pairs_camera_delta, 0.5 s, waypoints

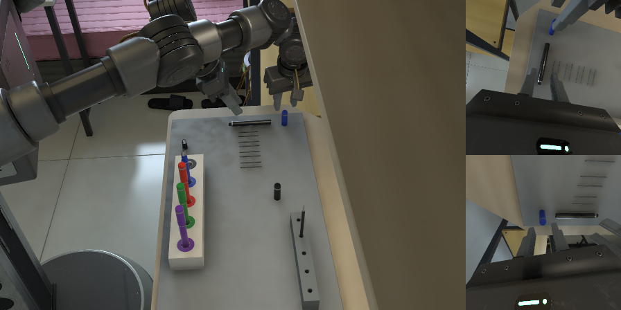R 128 -128 1220, -3 54 84, -96 23 -18, 32. L 9 -123 1226, 52 60 60, 3 69 -72, 29. Base. Camera 1742, -4 -72 -70

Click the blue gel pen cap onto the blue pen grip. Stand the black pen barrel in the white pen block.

R: position x=+1 y=+24 z=+22 rotation rx=+0.0 ry=+0.0 rz=+0.0 | L: position x=+1 y=+31 z=+29 rotation rx=+0.2 ry=+0.3 rz=-0.4 | base forward=+0 left=+0 turn_left=+0.0
